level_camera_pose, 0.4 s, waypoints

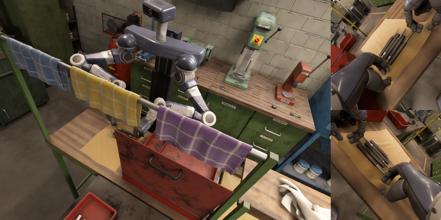R -192 860 797, 0 100 0, -14 0 -99, 12, tips 16 36 122, 23 64 124, 6 63 124, -10 40 64, -21 39 58. L -29 859 712, 0 100 0, 74 0 67, 12, tips 16 -36 122, 23 -64 124, 6 -62 123, -10 -40 64, -21 -39 58. Base. Camera 873, 10 66 74, 99 -15 0
R452715449500600500486500401012t500500500i500500500m500500500r500500500l500500500 L493715428500600500574500567012t500500500i500500500m500500500r500500500l500500500 B500500500

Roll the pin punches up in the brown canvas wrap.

R452715448500600500486500401000t501513496i499491499m500491498r500500496l500500497 L492715428500600500574499567000t500496500i500506500m500505500r500500499l500500499
